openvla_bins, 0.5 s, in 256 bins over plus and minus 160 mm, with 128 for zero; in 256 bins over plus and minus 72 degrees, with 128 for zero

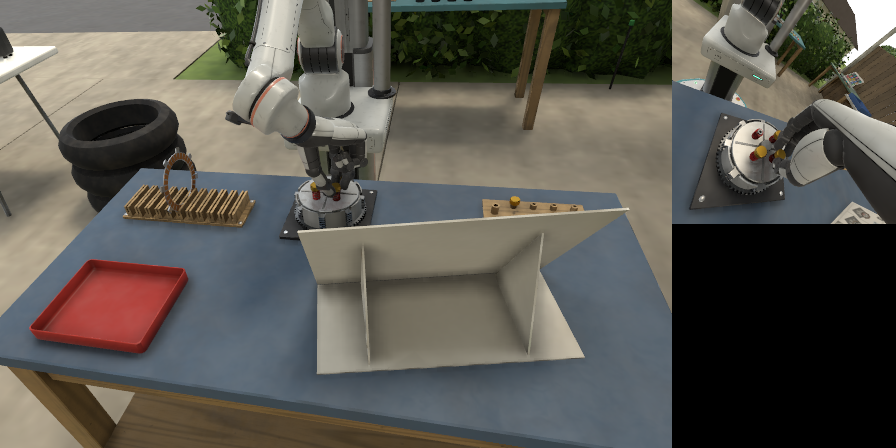R -3 -82 936, 18 75 63, 57 -60 56, 12, tips 21 51 176, 33 84 177, 9 83 177, -14 57 89, -30 56 80. Base. Camera 636, -7 -77 -64

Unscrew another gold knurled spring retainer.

129 128 128 122 75 84 0 128 128 128 128 128 128 128 128 128 127 129 123 127 129 125 128 128 128
